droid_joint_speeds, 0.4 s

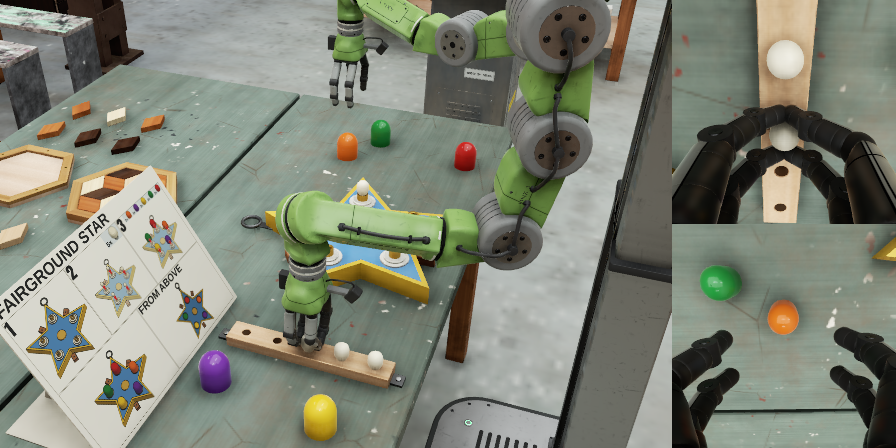R joints 22 16 41 47 132 132 20, 559 -387 176, 0 0 -100, 0 100 0, 82, tips 18 -49 147, 18 49 147, -18 49 147, -18 -49 147. L joints 20 -6 7 100 136 125 25, 392 310 46, 1 0 -100, 1 100 0, 0, tips 19 6 146, 18 -5 147, -18 -4 146, -18 6 146. Torso joints 823. Base. Camera 29 1187 941, 28 -77 -57, -94 -34 0

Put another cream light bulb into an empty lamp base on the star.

[0.00, 0.00, 0.00, 0.00, 0.00, 0.00, 0.00, 0.35, 0.000, 0.000, 0.000, 0.000, 0.000, 0.000, 0.000, 0.000, 0.000, 0.000, 0.000, 0.000, -0.01, -0.06, 0.17, 0.12, -0.25, 0.38, -0.23, 1.00, 0.000, 0.000, 0.000, 0.000, 0.000, 0.000, 0.000, 0.000, 0.000, 0.000, 0.000, 0.000, 0.000, 0.000, 0.000, 0.000]
